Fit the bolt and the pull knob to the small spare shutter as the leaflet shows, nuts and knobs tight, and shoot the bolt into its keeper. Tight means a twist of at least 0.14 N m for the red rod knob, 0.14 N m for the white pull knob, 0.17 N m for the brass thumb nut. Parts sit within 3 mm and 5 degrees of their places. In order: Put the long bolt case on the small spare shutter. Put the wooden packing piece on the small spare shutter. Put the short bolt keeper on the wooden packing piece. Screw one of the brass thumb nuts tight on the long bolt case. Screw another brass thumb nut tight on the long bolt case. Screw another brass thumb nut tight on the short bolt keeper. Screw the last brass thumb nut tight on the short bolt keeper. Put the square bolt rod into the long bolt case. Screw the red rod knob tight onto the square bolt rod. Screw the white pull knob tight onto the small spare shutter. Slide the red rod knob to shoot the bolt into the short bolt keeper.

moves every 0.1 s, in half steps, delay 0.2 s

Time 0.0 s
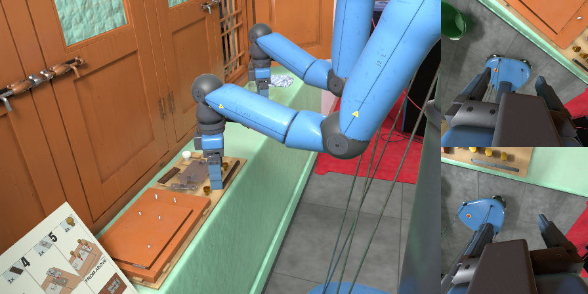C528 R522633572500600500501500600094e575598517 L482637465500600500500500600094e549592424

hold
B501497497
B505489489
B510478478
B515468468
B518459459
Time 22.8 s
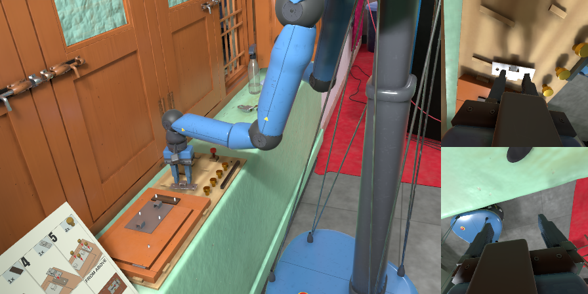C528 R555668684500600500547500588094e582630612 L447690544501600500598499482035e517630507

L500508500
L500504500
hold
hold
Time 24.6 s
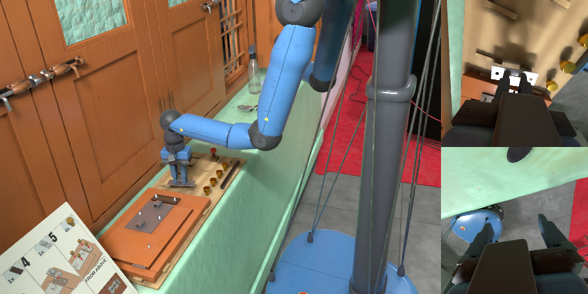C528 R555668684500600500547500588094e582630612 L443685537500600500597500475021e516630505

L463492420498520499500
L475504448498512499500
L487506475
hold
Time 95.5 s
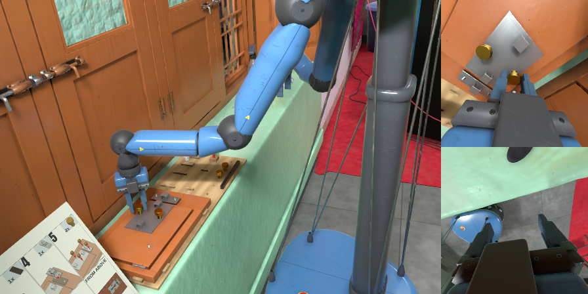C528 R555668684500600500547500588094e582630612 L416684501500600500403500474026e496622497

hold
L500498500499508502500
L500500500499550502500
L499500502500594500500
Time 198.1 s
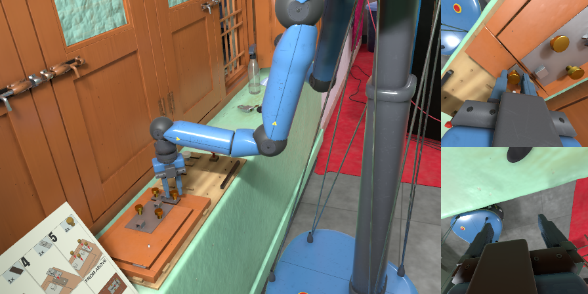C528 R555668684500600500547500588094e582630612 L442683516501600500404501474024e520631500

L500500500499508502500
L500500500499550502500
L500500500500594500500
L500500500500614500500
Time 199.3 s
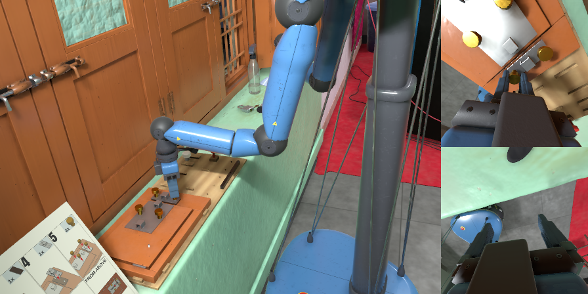C528 R555668684500600500547500588094e582630612 L442683516500600500499500600023e520631500

L500498500500616500500
L500498500500618500500
L500498500500618500500
L500498500500618500500
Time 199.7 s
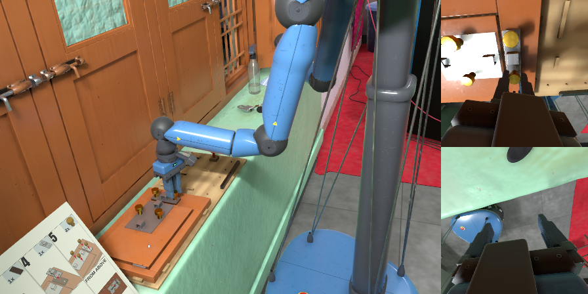C528 R555668684500600500547500588094e582630612 L442683516500600500577500563023e520631500

L500500500500618500500
L500498500500618500500
L500498500500616500500
L499498502500618500500
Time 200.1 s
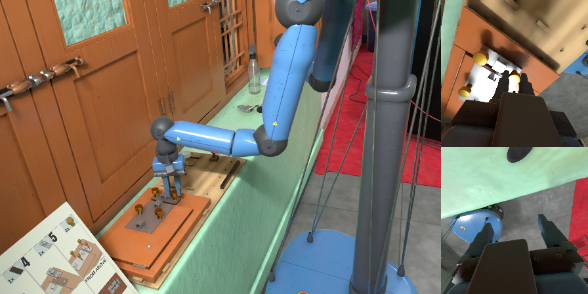C528 R555668684500600500547500588094e582630612 L442683516500600500598500479023e520631500

L499498502500610500500
L500498500500568500500
L500498500500524500500
hold
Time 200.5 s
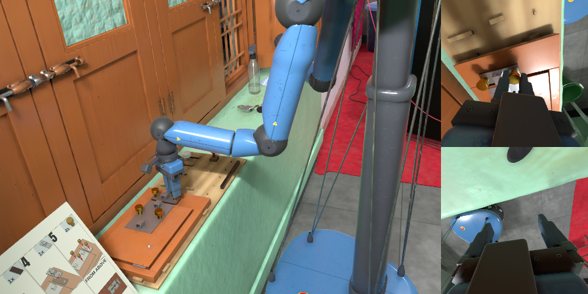C528 R555668684500600500547500588094e582630612 L442683516500600500551500414023e520631500

hold
L500498500500500500514
L500498500500500500507
hold
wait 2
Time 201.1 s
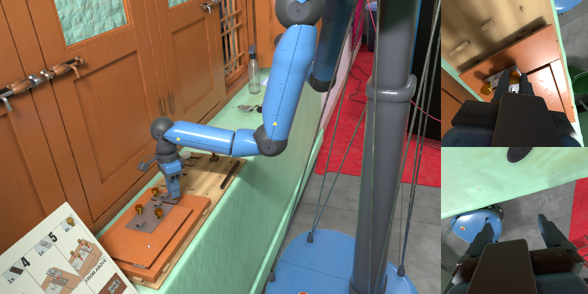C528 R555668684500600500547500588094e582630612 L442683516500600500547500412023e520631500

hold
L502500501500492500500
L500500500500450500500
L500498500500406500500
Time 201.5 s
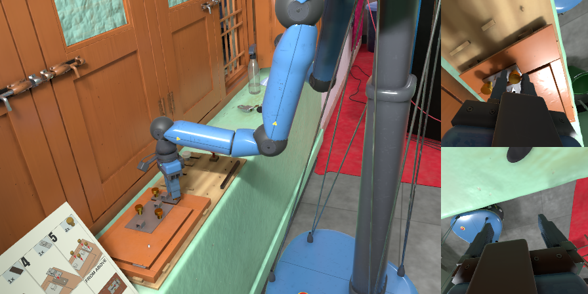C528 R555668684500600500547500588094e582630612 L442683516500600500550500413030e520631500

L500498500500386500500
L502500501500382500500
L500500500500382500500
L500498500500382500500
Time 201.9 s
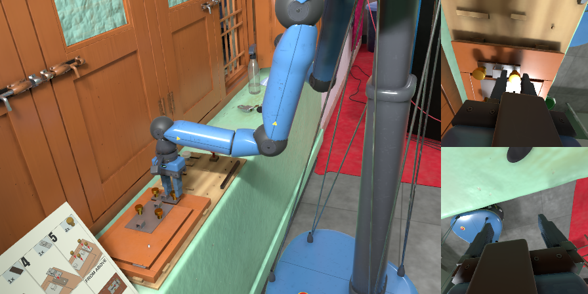C528 R555668684500600500547500588094e582630612 L442683517500600500597500475030e520631500

L500498500500382500500
L500500500500384500500
L500500500500384500500
L500500500500382500500
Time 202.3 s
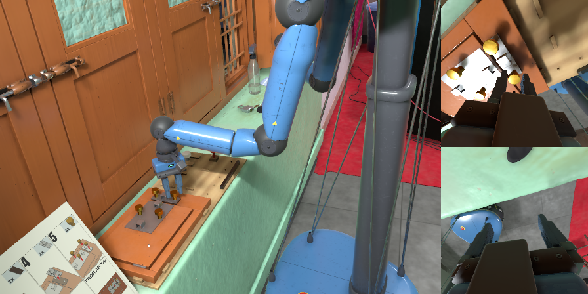C528 R555668684500600500547500588094e582630612 L442683517500600500580500559030e520631500

L501500498500382500500
L501500498500382500500
L500500500502382501500
L500498500502382501500
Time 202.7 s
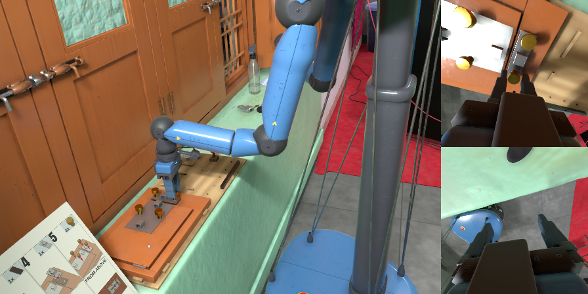C528 R555668684500600500547500588094e582630612 L442683516500600500504500600030e520631500

L502498501500382500500
L502500501500384500500
L500500500500384500500
L500500500500382500500
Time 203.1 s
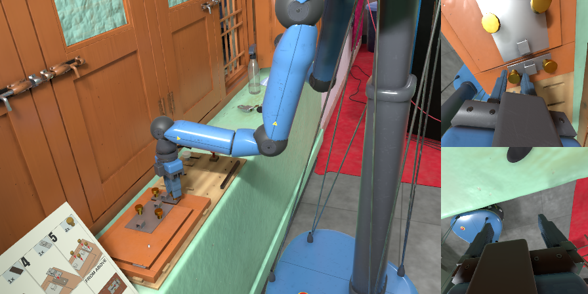C528 R555668684500600500547500588094e582630612 L442683517500600500424500565030e520631500

L500500500500382500500
L500500500500392500470
L500500500500432500500
L501500498500476500500
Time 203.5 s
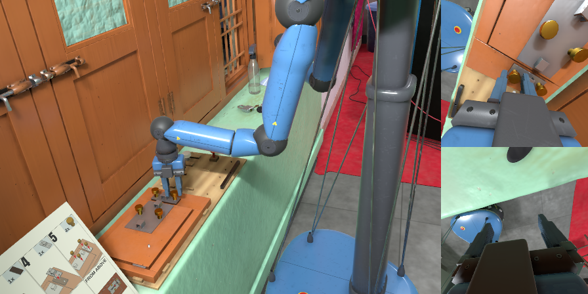C528 R555668684500600500547500588094e582630612 L442683517500600500401500484030e520631500

hold
hold
hold
L500500500500508500500
L500500500500550500500
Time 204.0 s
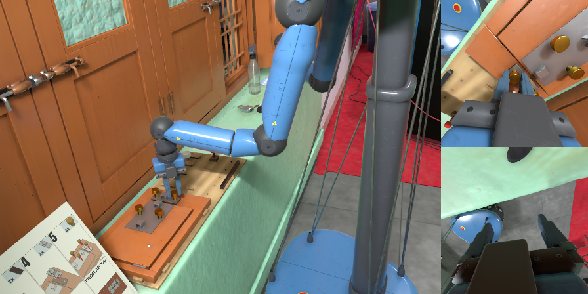C528 R555668684500600500547500588094e582630612 L442683517500600500404500474023e520631500

L500498500500594500500
L500498500500614500500
L500498500500618500500
L498498499500618500500
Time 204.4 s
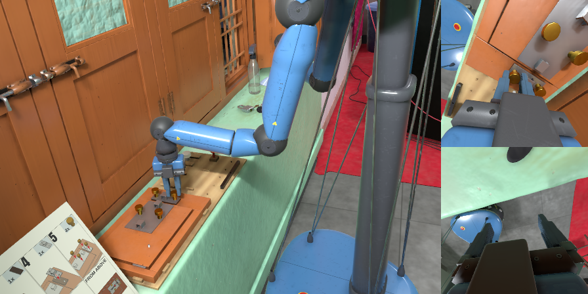C528 R555668684500600500547500588094e582630612 L442683517500600500402500521023e520631500

L498498499500618500500
L498498499500616500500
L497500501500616500500
L497500501500618500500
